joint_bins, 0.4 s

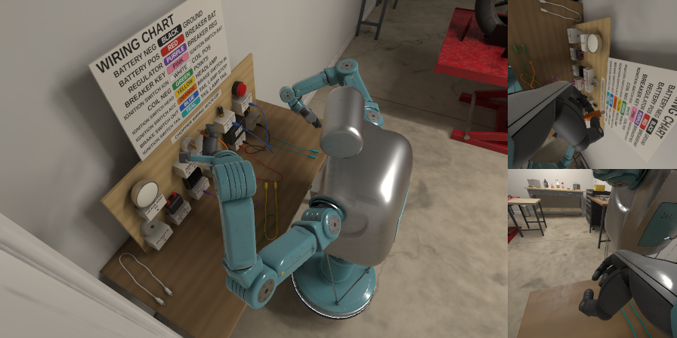R joints 116 61 -118 104 -61 111 90, 331 -390 919, -27 -51 -82, -82 57 -8, 11, tips 18 29 106, 18 66 107, 6 44 74. L joints 153 68 -65 92 -60 93 -10, 390 302 1444, 62 -77 17, -34 -6 94, 2, tips 18 -34 106, 19 -58 108, 6 -44 63. Torso joints 229. Base. Camera 15 678 1927, 35 -52 -78, -87 -49 -6

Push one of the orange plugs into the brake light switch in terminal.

128 128 128 128 128 128 128 29 128 128 128 128 128 128 128 128 128 128 128 128 128 128 128 128 0 128 128 128 128 128 128 128 128 128 128 128 128 128
